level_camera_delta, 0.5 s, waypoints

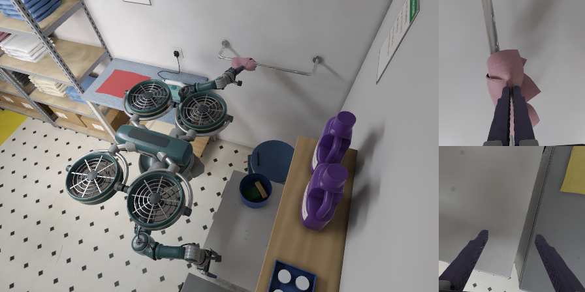R -119 1317 194, 33 94 -7, -19 0 -98, 76. L 53 1109 1293, 55 27 79, -15 96 -22, 4. Camera 1449, -7 84 54, 100 8 0

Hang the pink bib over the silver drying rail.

R500500500501499501500 L500519501500500500501
